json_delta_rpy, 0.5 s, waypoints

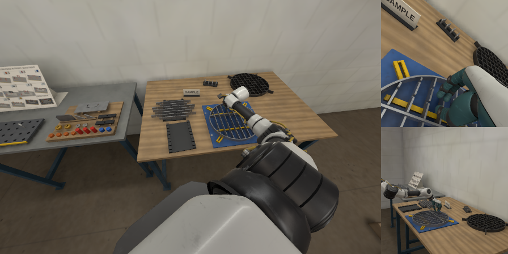R 421 -660 72, 3 -1 -100, 79 -61 3, 11, tips 15 34 124, 24 60 125, 7 61 126, -10 40 63, -22 40 55. Base. Head -38 52. Camera 48 -54 699, 48 -38 -79, -62 -79 0

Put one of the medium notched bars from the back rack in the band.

{"arm": {"position": {"x": 58.0, "y": 27.8, "z": -1.0}, "rotation": {"roll": 0.4, "pitch": 2.0, "yaw": -8.7}, "thumb": {"thumb_x": 0.0, "thumb_y": 0.5, "thumb_z": 0.2}, "index": {"index_x": 0.1, "index_y": 0.9, "index_z": 0.2}, "middle": {"middle_x": 0.1, "middle_y": -0.6, "middle_z": 0.3}, "ring": {"ring_x": 0.0, "ring_y": -0.5, "ring_z": 2.9}, "little": {"little_x": 0.3, "little_y": -0.3, "little_z": 3.1}}, "base": {"forward": 0.2, "left": 0.0, "turn_left": 0.0}}
